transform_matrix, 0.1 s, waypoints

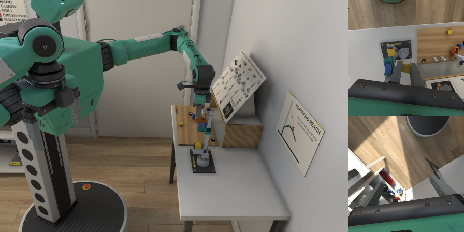R 399 -360 524, 1 -1 -100, 0 100 -1, 110. L 551 293 260, -3 11 -99, -20 97 12, 20. Base. Camera 822 -742 903, -30 79 -53, 92 39 6
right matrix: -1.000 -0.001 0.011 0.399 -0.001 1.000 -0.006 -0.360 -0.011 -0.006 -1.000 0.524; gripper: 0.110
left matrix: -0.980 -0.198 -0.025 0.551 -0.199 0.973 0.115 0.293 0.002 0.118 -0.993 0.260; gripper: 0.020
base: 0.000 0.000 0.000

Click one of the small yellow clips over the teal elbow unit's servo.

right matrix: -1.000 0.000 -0.001 0.399 0.000 1.000 -0.001 -0.360 0.001 -0.001 -1.000 0.524
left matrix: -0.924 -0.379 -0.051 0.576 -0.383 0.915 0.128 0.263 -0.001 0.138 -0.990 0.267; gripper: 0.000
